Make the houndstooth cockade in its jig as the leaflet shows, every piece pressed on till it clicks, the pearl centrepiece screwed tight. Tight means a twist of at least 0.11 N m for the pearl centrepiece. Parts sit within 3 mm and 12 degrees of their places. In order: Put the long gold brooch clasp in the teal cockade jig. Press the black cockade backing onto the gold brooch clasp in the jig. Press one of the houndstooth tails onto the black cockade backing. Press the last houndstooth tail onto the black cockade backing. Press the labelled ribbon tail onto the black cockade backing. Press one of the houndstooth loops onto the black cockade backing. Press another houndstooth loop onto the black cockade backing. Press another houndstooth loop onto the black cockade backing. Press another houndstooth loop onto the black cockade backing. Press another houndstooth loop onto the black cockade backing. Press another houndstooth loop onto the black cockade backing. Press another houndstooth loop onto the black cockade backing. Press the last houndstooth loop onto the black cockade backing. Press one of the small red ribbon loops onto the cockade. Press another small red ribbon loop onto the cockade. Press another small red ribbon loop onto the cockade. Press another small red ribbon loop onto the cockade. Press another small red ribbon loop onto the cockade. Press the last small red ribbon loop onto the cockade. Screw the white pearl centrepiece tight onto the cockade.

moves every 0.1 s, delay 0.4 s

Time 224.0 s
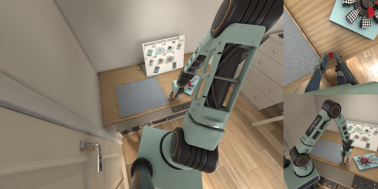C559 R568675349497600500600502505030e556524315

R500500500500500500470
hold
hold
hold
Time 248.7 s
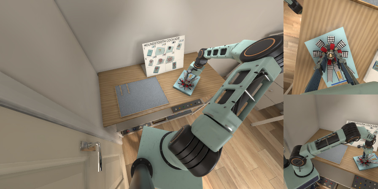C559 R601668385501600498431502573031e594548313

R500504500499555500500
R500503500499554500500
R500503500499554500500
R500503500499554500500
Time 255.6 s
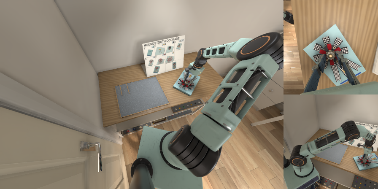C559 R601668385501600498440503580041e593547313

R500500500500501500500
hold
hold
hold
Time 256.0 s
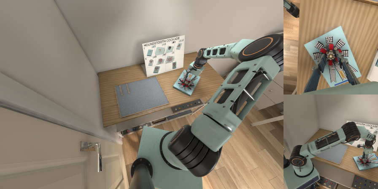C559 R601668385501600497431503572039e594548313

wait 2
R500500500500507500500
R500501500500516500500
R500501500500530500500
R500501500500544500500
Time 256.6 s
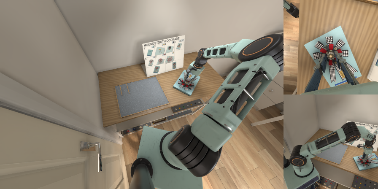C559 R601668385501600497431503573031e594548313

R500501500500551500500
R500501500500554500500
R500501500499554500500
R500501500499553500500
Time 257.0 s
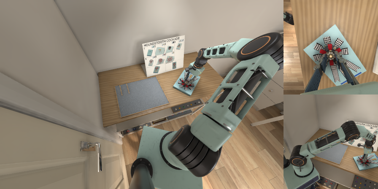C559 R601668385500600497453502588031e592547314

R500501500499553499500
R500501499500554499500
R500501499500554500500
R500501499499553500500
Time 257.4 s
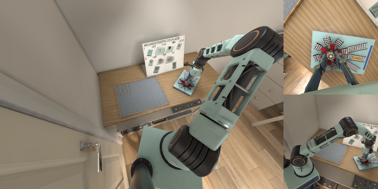C559 R602668386498600498531502595031e586544317

R500501499499553500500
R500501499500553500500
R499501499500553500500
R499501500499554500500
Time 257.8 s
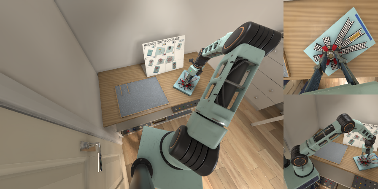C559 R603668385497600500591502542031e579542320

R499501500499554500500
R499501500500554500500
R499501500500554500500
R499501500500554500500
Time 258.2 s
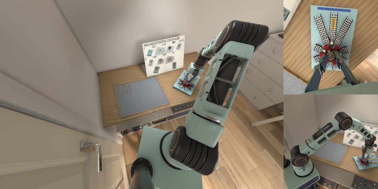C559 R603668385498600502593503463031e572542323

R499501500500554500500
R499501500500553500500
R499501500500553500500
R499501500500553500500
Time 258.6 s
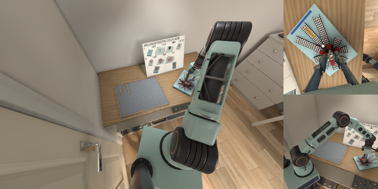C559 R603668384500600503545503411031e565543327

R499501500500554500500
R499501500499554500500
R499501500499554500500
R499501500500554500500
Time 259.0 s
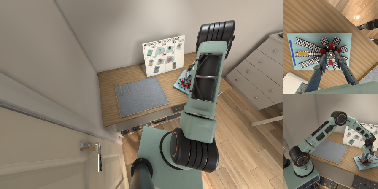C559 R602668384502600502456503410031e558545330

R500501500500554500500
R500501500500553500500
R500501500500552500500
R500501500500549500500
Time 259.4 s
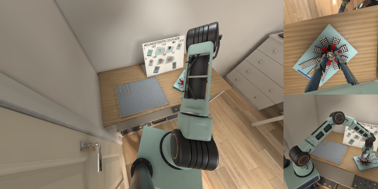C559 R601668384503600500404502472031e551548333

R500501500499535500500e486513506
R500501500499520500500e478522509
R500501500500509499500
hold
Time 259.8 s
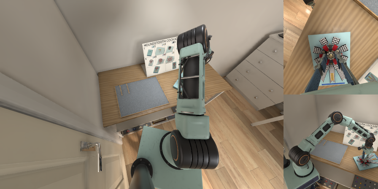C559 R601668385501600499414502550031e546551335

R500500500
hold
R500500500499499501514
R500500500500500500509
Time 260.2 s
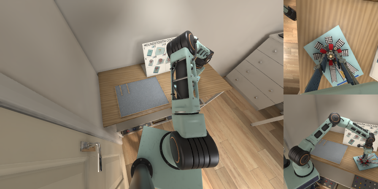C559 R601668385501600498437502578031e539558338

R500501500500500500500
R500501500
R500501500500499500500
R500500500500493500500e498501500
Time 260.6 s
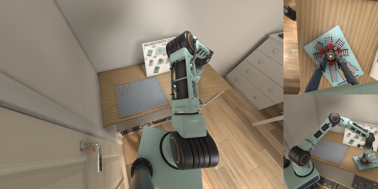C559 R601668385501600497437503578033e539558338

R500499500500485500500
R501499500500470500500
R501499499500456500500
R500499500500448500500
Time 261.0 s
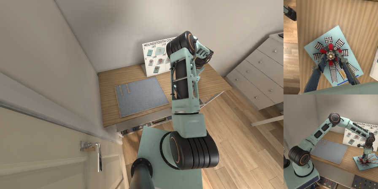C559 R601668385501600497437503578040e539558338

R499499501500446500500
R500500500500447500500
R501500500500447500500e510492496
R501500500500446500500
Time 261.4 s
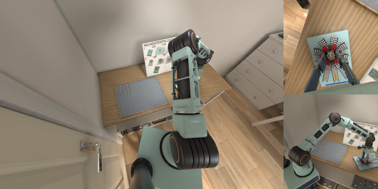C559 R601668384502600498410503543041e541556337

R500500500500447501500
R500500499500447501500
R501499500500446500500
R500500500500447500500
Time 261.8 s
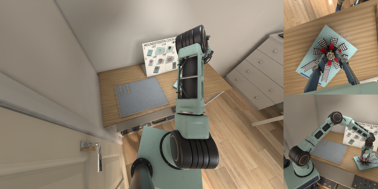C559 R601668384503600500407503463041e546551335

R500499501500447500500
R500500500500446500500
R500500500500446501500
R500500500500447501500
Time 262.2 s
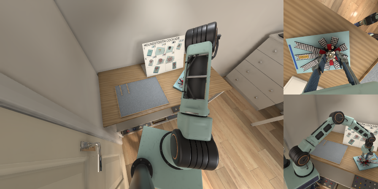C559 R602668384502600502464502407041e552547333

R501500500500447500500e513497494
R500500500500446500500
R500499500500447500500
R501499500500447500500
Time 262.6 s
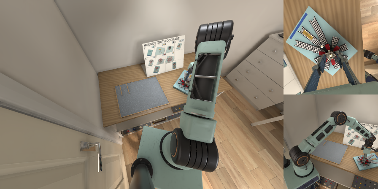C559 R603667384500600502544502410041e559544330

R500500499500447500500
R500500500500446500500
R500500501500447501500
R500500501500447501500
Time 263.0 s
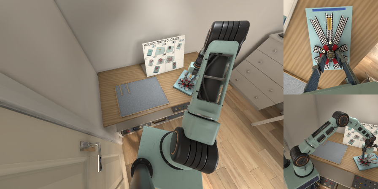C559 R603667385498600502596502471041e565542326

R500501500500447500500
R499500499500446500500
R499500499500446500500
R500501500500446500500e513502494
